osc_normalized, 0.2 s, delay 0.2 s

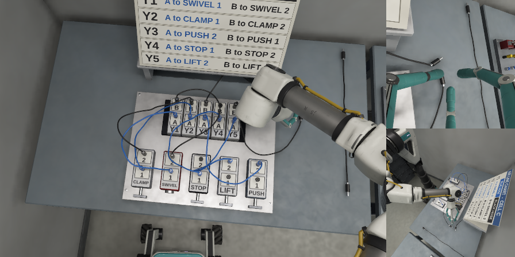R 638 -368 115, 30 -57 -76, -64 -71 28, 26, tips 0 -20 200, 17 9 200, -17 10 200. Base. Camera 310 -67 1083, 24 1 -97, 2 -100 -1

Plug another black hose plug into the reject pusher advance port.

[0.074, -0.034, -0.152, -0.014, -0.024, 0.026, 0.70, 0.000, 0.000, 0.000, 0.000, 0.000, 0.000, 0.000, 0.000, 0.000, 0.000, 0.000, 0.000]
